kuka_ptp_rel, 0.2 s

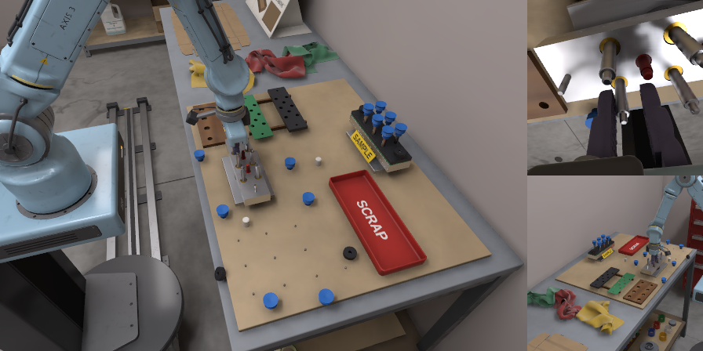R joints -2 37 6 125 -16 21 12, 469 49 96, 0 0 -100, 0 -100 0, 20. Torso joints 529. Base. Camera 368 -617 683, 18 66 -73, 96 -27 -2

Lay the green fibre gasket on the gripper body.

PTP_REL {A1 -0.35, A2 -0.13, A3 0.01, A4 -0.05, A5 0.09, A6 0.19, A7 0.18}
GRIP(21.1)
